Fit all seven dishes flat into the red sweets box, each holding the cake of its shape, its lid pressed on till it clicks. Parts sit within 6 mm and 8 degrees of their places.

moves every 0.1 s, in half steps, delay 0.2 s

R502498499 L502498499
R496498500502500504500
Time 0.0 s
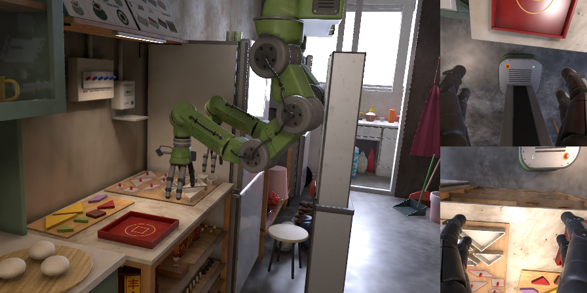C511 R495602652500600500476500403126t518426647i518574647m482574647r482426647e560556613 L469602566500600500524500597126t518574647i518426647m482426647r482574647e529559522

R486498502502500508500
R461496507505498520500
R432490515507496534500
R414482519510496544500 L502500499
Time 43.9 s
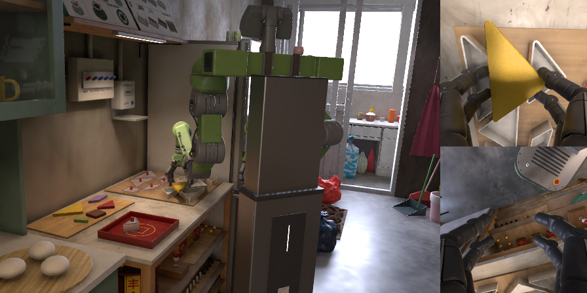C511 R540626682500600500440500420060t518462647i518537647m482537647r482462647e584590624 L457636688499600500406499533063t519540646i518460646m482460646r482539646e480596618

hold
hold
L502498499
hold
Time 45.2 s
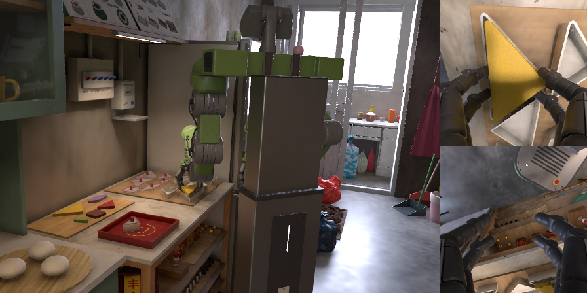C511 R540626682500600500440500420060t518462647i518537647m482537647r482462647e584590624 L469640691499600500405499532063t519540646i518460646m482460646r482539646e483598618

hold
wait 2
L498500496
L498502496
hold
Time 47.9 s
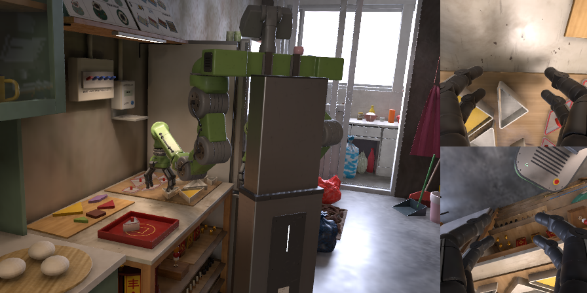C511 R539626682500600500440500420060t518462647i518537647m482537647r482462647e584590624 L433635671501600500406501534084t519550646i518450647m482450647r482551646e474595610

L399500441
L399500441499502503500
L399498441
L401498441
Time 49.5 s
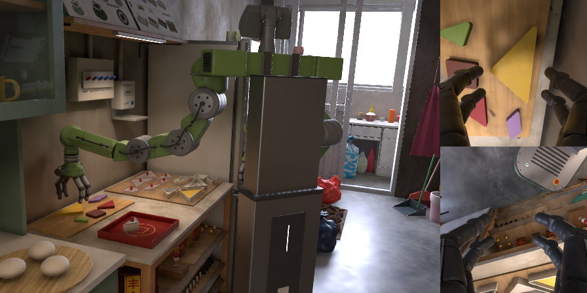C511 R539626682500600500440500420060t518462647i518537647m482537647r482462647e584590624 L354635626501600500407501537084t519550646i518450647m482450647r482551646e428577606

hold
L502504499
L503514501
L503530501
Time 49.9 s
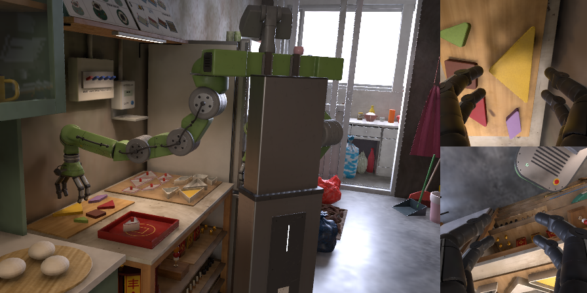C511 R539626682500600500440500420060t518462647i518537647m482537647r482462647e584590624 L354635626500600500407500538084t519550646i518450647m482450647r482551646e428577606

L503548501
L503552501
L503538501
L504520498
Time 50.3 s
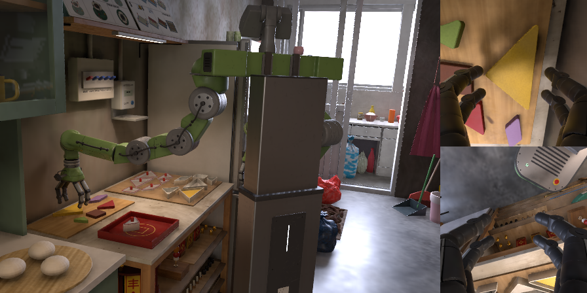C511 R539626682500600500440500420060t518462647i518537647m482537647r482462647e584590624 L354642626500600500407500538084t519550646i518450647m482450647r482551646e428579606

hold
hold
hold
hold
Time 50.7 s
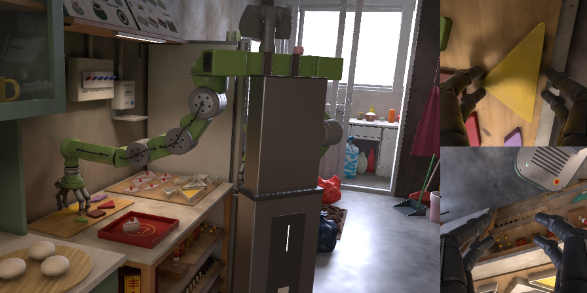C511 R539626682500600500440500420060t518462647i518537647m482537647r482462647e584590624 L354648626500600500407500538084t519550646i518450647m482450647r482551646e429581606

L503496501
hold
hold
hold
Lt499494500i500506500m500506500r500494500
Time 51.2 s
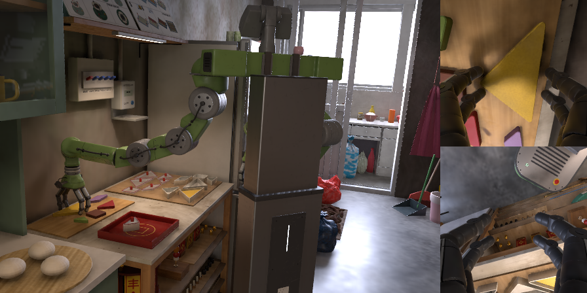C511 R539626682500600500440500420060t518462647i518537647m482537647r482462647e584590624 L354647626500600500407500538084t519550646i518450647m482450647r482551646e429581606

Lt499489500i500511500m500511500r500488500
Lt500489500i500512500m500512500r500487500
Lt500493500i500510500m500510500r500489500
Lt500501500i500501500m500501500r500499500
Lt500497500i500507500m500506500r500493500
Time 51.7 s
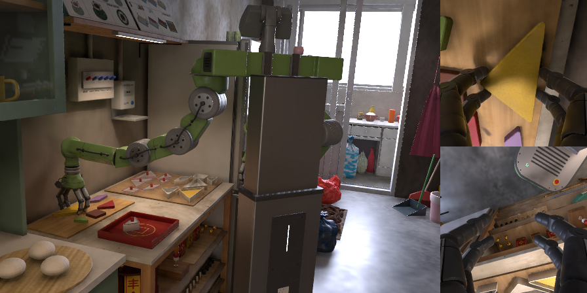C511 R539626682500600500440500420060t518462647i518537647m482537647r482462647e584590624 L354648626500600500407500538066t518541646i518458647m482459647r482541646e429581606

Lt500491499i500514498m500513498r500486498
Lt500487498i500519497m500518497r500481497
L503492501
L503482501
L508466503t500489499
L518450509500498500500
L537446527
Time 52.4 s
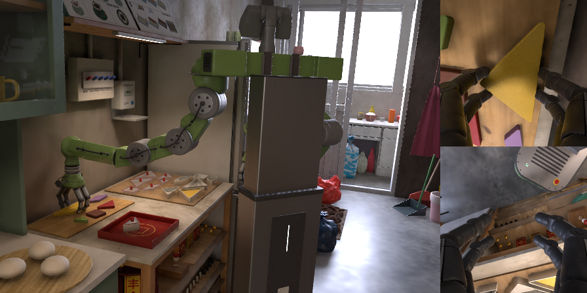C511 R539626682500600500440500420060t518462647i518537647m482537647r482462647e584590624 L354646627500600500407500538063t518539646i518460647m482461646r482540646e429581606

L563458550
L583476567
L591490574
L594496577499498498500
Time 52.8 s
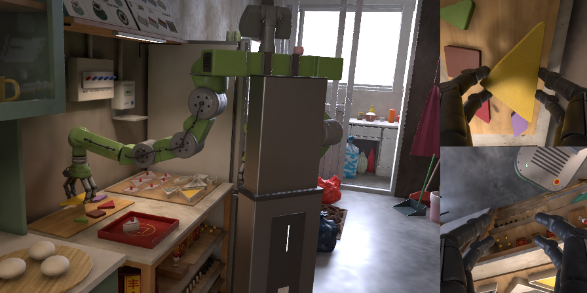C511 R539626682500600500440500420060t518462647i518537647m482537647r482462647e584590624 L360637631499600500407499537063t518539646i518460647m482461646r482540646e435582608

L594498577
L594498577
L593498575
L596498576
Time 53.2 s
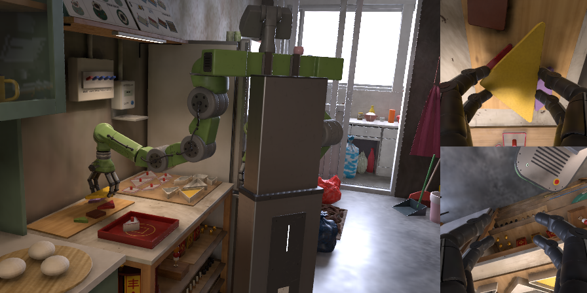C511 R539626682500600500440500420060t518462647i518537647m482537647r482462647e584590624 L379635647499600500407499536063t518539646i518460647m482461646r482540646e448588612

L594498577501498497500
L594500577
L593500575
Re500502500 L593498575e533498524
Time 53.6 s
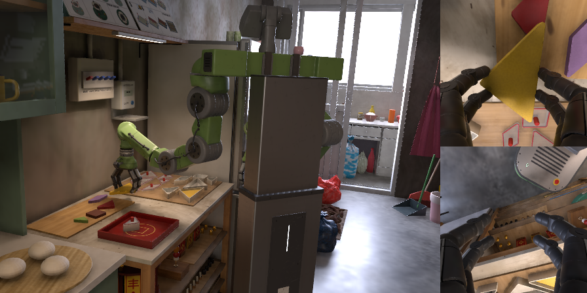C511 R539626682500600500440500420060t518462647i518537647m482537647r482462647e584590624 L402635666500600500407500535063t518539646i518460647m482461646r482540646e458591616

L593498575500498500500e529498528
L593498575e526500532
L592498574e527498534
L592496574
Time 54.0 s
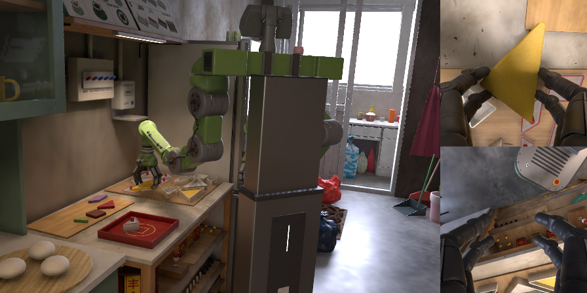C511 R539626682500600500440500420060t518462647i518537647m482537647r482462647e584590624 L422635683499600499406500535063t518539646i518460647m482461646r482540646e466591622

L593498575
L591498574502498499500
L591498574
L590496573
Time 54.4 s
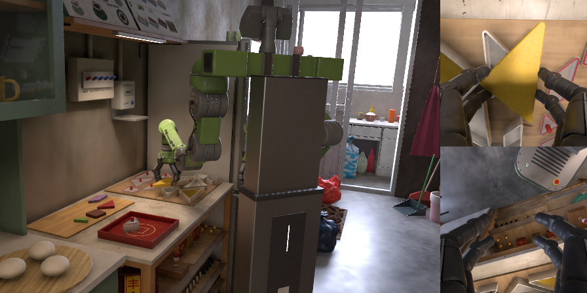C511 R540626682500600500440500420060t518462647i518537647m482537647r482462647e584590624 L440635697499600499406500534063t518539646i518460647m482461646r482540646e472590630

L586496570
L569496556
L543498535
L521498517
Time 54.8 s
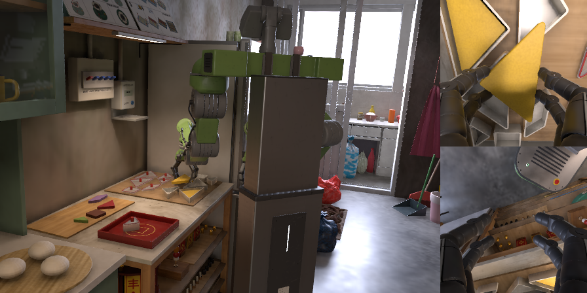C511 R540626682500600500440500420060t518462647i518537647m482537647r482462647e584590624 L462636715499600498406500533063t518539646i518460647m482461646r482540646e478587642

hold
hold
L498498496502498499500
hold
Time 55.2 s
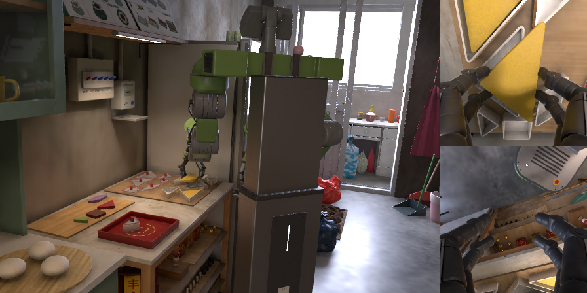C511 R540626682500600500440500420060t518462647i518537647m482537647r482462647e584590624 L469635721500600499406500533063t518539646i518460647m482461646r482540646e480585646

hold
L506500499
L513504500500502500500
L525510501
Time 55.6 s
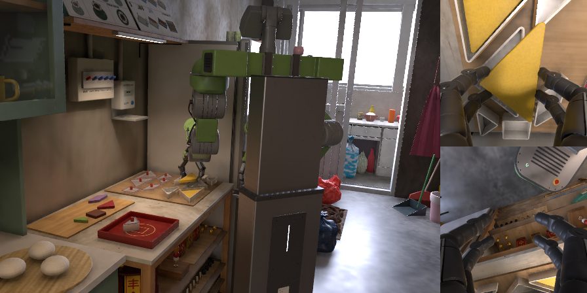C511 R540626682500600500440500420060t518462647i518537647m482537647r482462647e584590624 L469635721500600500405500533063t518539646i518460647m482461646r482540646e480585645

L532516502
L526518503
L518516500502502499500
L508512498
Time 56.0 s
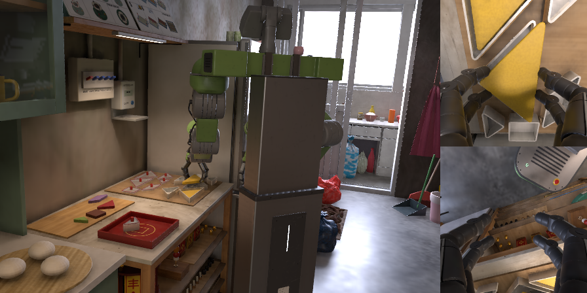C511 R540626682500600500440500420060t518462647i518537647m482537647r482462647e584590624 L473638721500600499406500533063t518539646i518460647m482461646r482540646e482586646

L501508497
L499502498
hold
hold
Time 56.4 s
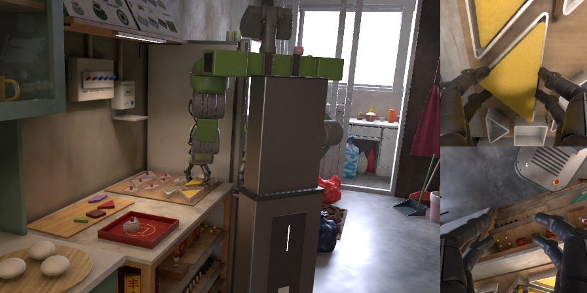C511 R540626682500600500440500420060t518462647i518537647m482537647r482462647e584590624 L476641722500600500406500534063t518539646i518460646m482461646r482540646e483587645

Lt500495499i500509499m500508499r500491499
L499498498t500499500i500500501m500500501r500499500
Lt500501500i500499500m500499500r500501500
Lt500501500i500498500m500499500r500501500
L501498497t500502500i500498500m500498500r500502500
Lt500503500i500497500m500497500r500503500
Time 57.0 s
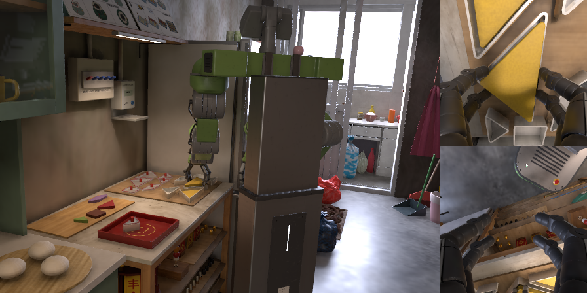C511 R540626682500600500440500420060t518462647i518537647m482537647r482462647e584590624 L476641722500600500406500534066t518541647i518458647m482460647r482541646e483587645

Lt500506500i500495500m500493500r500506500
hold
hold
L498500496
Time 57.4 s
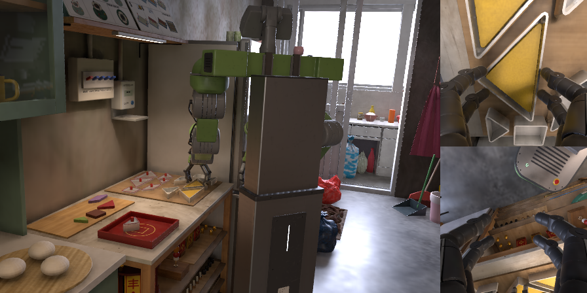C511 R540626682500600500440500420060t518462647i518537647m482537647r482462647e584590624 L476641722500600500406500534075t518545647i518455647m482455647r482545646e483587645

hold
hold
hold
L499492498t500494500i500505500m500505500r500494500
L499482498500498500500t500488500i500511500m500511500r500488500
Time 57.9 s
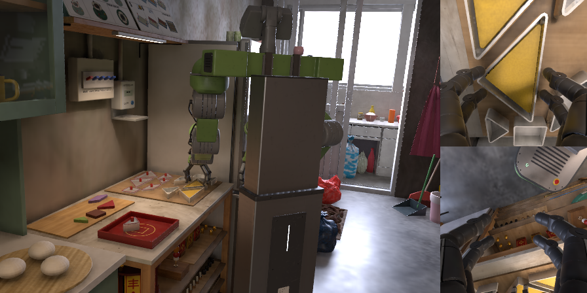C511 R540626682500600500440500420060t518462647i518537647m482537647r482462647e584590624 L476641722500600500406500534078t518547646i518453647m482453647r482547646e483587645

L501466497500494500500t500488500i500512500m500512500r500488500
L501456497500486500500t500488500i500512500m500512500r500488500
L499462498500468500500t500489500i500512500m500512500r500488500
L499474498500454500500t500498500i500504500m500504500r500496500
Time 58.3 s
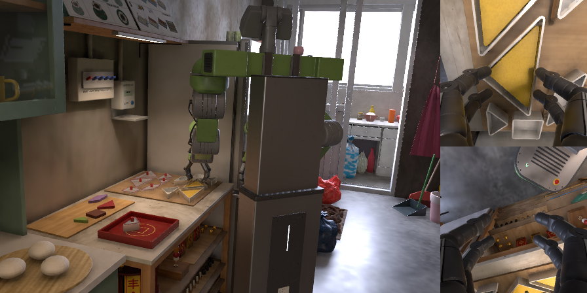C511 R540626682500600500440500420060t518462647i518537647m482537647r482462647e584590624 L476636722500600500405500531056t518536647i518463647m482463647r482537646e483586645

L500488500500448500500t500494499i500510498m500510498r500490498
L502496499498448501500t500497500i500503500m500504500r500497500
L501498497498462501500t500496499i500505499m500505499r500496499
L499498498500480500500t500493498i500510498m500510498r500491498
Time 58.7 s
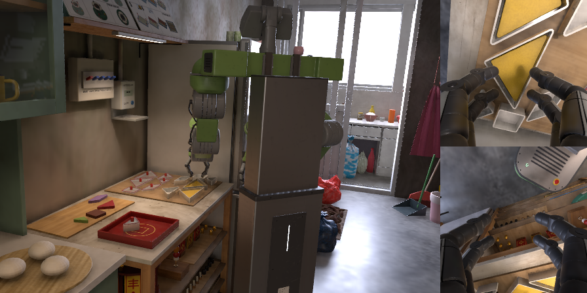C511 R540626682500600500440500420060t518462647i518537647m482537647r482462647e584590624 L476632722500600500400500497038t518527646i518473646m482473646r482526646e483585646

L499498498502492499500t500500501i500499500m500500501r500501500
Lt500502501i500497501m500497501r500503501
L501498497500500500500r500505502
hold
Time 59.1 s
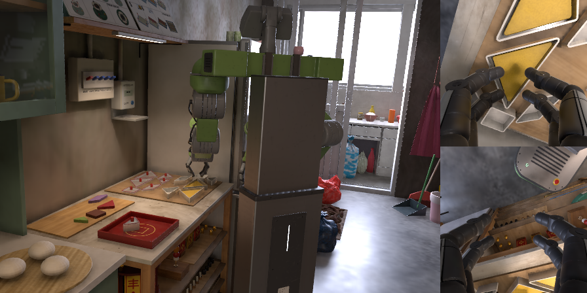C511 R540626682500600500440500420060t518462647i518537647m482537647r482462647e584590624 L476632722500600500402500482029t518523646i518478645m482478646r482522645e483585646

B501499501
B505493506
L499500498 B514483515
B524471525
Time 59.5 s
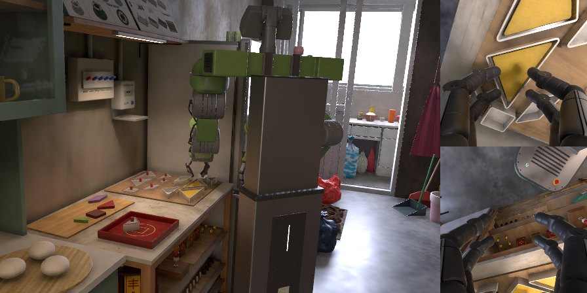C511 R540626682500600500440500420060t518462647i518537647m482537647r482462647e584590625 L475631722500600500402500482035t518526646i518474647m482474647r482526647e483585647

B532463533
B535458537
B535458537
B532463534
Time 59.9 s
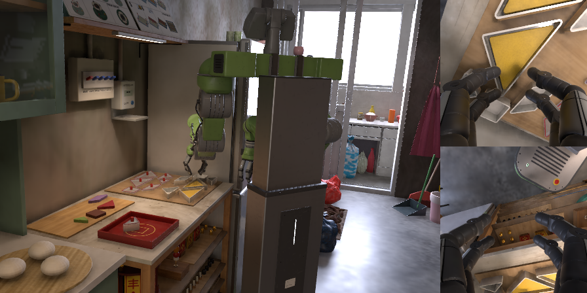C511 R539626697500600500447500415060t518462647i518537647m482537647r482462647e587590641 L472631731500600500403500474035t518526646i518474647m482474647r482526647e485585656

B526471528
B516481518
hold
hold
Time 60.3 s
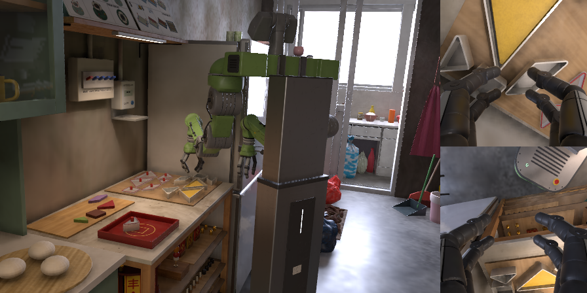C511 R537627716500600499455499411060t518462647i518537647m482537647r482462647e590590665 L467632744500600500406500465035t518526646i518474647m482474647r482526647e488585669

hold
hold
hold
hold
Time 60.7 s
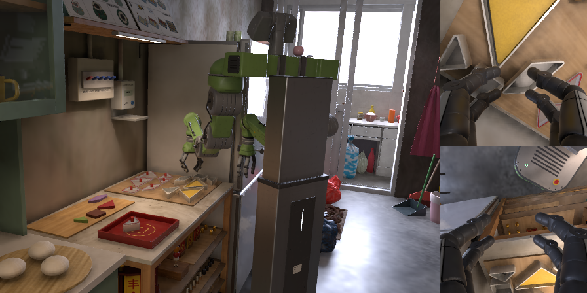C511 R537626715500600500455500411060t518462647i518537647m482537647r482462647e591590667 L466631742500600500406500465035t518526646i518474647m482474647r482526647e488586670

hold
hold
hold
L488498494503496501500
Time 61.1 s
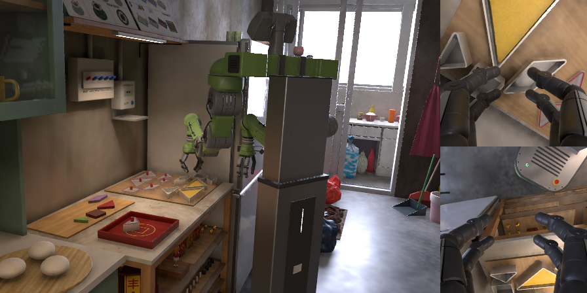C511 R537626716500600500455499411060t518462647i518537647m482537647r482462647e590590668 L466632744500600500406500465035t518526646i518474647m482474647r482526647e488585671

L471500494505492502500
L438500492509484505500
L410500487512476507500
L393500484516472510500
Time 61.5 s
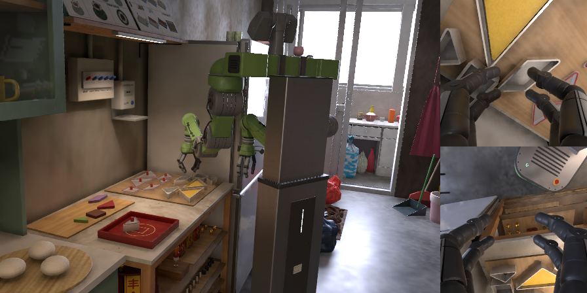C511 R537626716500600500455500411060t518462647i518537647m482537647r482462647e591590667 L463632743499600502408500462035t518526646i518474647m482474647r482526647e487586670

L385500481516472510500
L385500481517470512500
L386500483518470514500
L387502485516470515500
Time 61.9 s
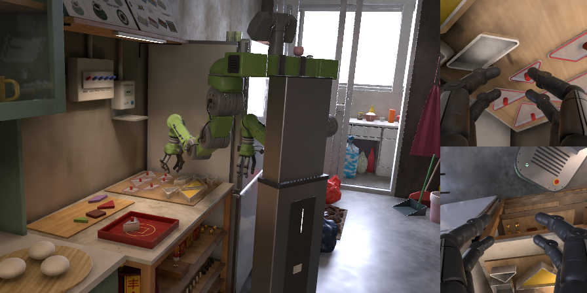C511 R537626716500600500455500411060t518462647i518537647m482537647r482462647e591590667 L438632740491599512418500442035t518526646i518474647m482474647r482526647e479588666

L387500485514470516500
L391500485512470516500
L403500486511472515500
L430500489508480512500
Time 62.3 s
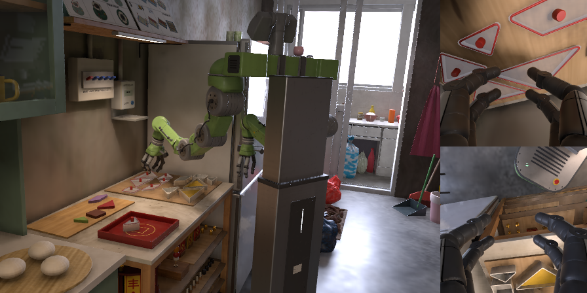C511 R537626716500600500455500411060t518462647i518537647m482537647r482462647e591590667 L412633737477595519434499425035t518526646i518474647m482474647r482526647e471588663

L462498494504490509500
L485498496503496505500
hold
hold
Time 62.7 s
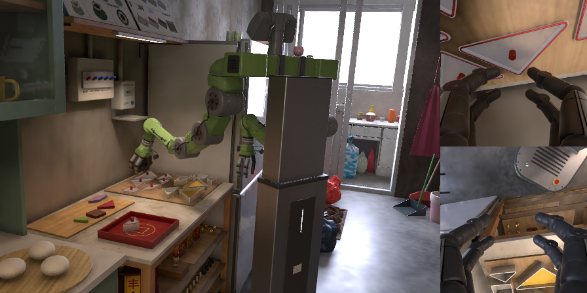C511 R536626716500600500455500411060t518462647i518537647m482537647r482462647e591590667 L398633736468593520444499417035t518526646i518474647m482474647r482526647e466586663

hold
hold
L503500501
hold
hold
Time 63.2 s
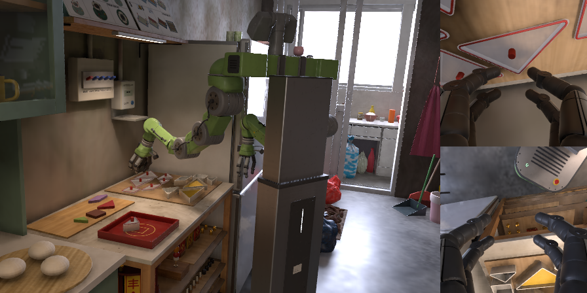C511 R537626716500600500455500411060t518462647i518537647m482537647r482462647e591590667 L398633736468592521444499417035t518526646i518474647m482474647r482526647e466586663

hold
L502502499t500495500i500505500m500505500r500495500
L502510499499500498500
L500520500498500496500t500495500i500505500m500505500r500495500
L500528500499500494500t500495500i500505500m500505500r500495500
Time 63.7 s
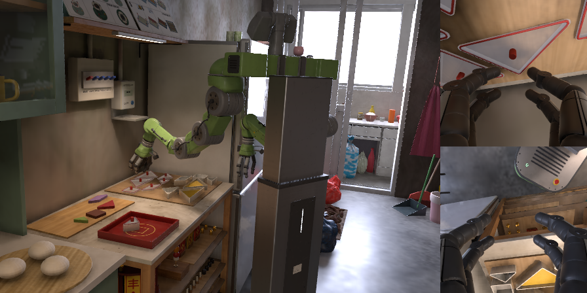C511 R537626716500600500455500411060t518462647i518537647m482537647r482462647e591590667 L399633736468592521444499417035t518526646i518474647m482474647r482526647e466586663

L502534499499500494500t500495500i500505500m500505500r500495500
L500532500t500495500i500505500m500505500r500495500
L501524497t500495500i500505500m500505500r500495500
L503514496500500500500t500495500i500505500m500505500r500495500
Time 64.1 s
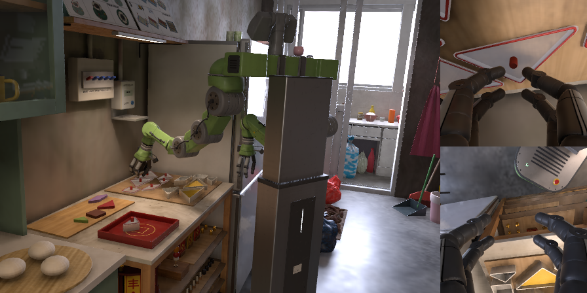C511 R537626716500600500455500411060t518462647i518537647m482537647r482462647e591590667 L399639736471594520444500417022t518519646i518481647m482480647r482520647e465585664

Lt500495500i500505500m500505500r500495500
L502500499t500495500i500501500m500505500r500495500
Lt500501500m500505500r500495500
Lm500505500r500495500
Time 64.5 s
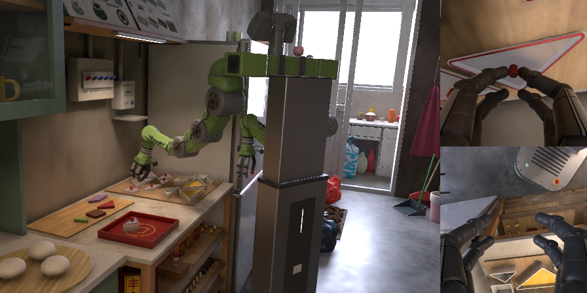C511 R537626716500600500455500411060t518462647i518537647m482537647r482462647e591590667 L399643736472594519444500417010t518512647i518486647m482487647r482513647e465585664

Lm500505500r500494500
Lt500499500m500503500r500497500
Lt500486494i500519492m500516491r500483491
Lt500475487i500534480m500531479r500469478
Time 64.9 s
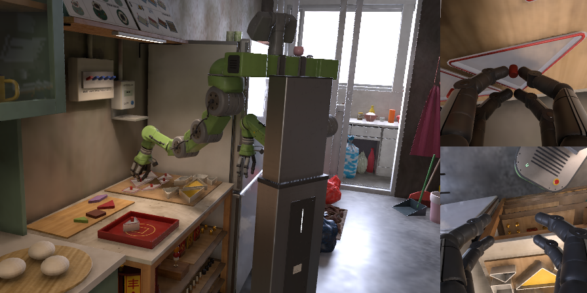C511 R537626716500600500455500411060t518462647i518537647m482537647r482462647e591590667 L399644736472594519444500417011t518513647i518486647m482492647r482508647e465585664

Lt500468480i500543469m500540467r500460467
L502488499t500470480m500539469
L504476498t500470481
L510460493i500543469
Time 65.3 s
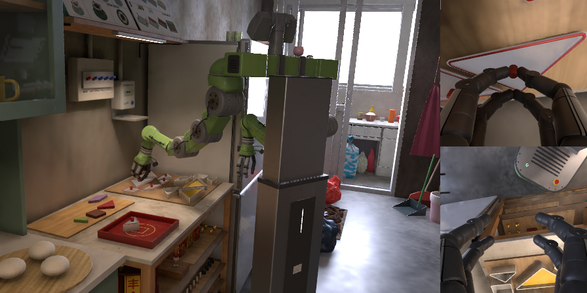C511 R537626716500600500455500411060t518462647i518537647m482537647r482462647e591590667 L399644736472594519444500417006t518510646i518488646m482495645r482505645e465585664

L524450484
L551456467
L576470451
L590486442
